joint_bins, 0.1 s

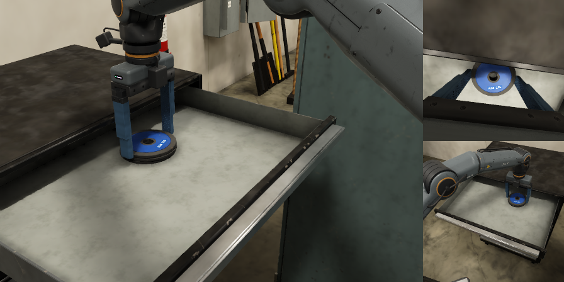R joints -23 59 51 0 70 -22, 756 311 26, 0 0 -100, 71 -71 0, 114. Torso joints 680. Camera -60 342 450, 87 -17 -47, -19 -98 0

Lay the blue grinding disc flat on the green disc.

128 128 128 128 128 128 254 128
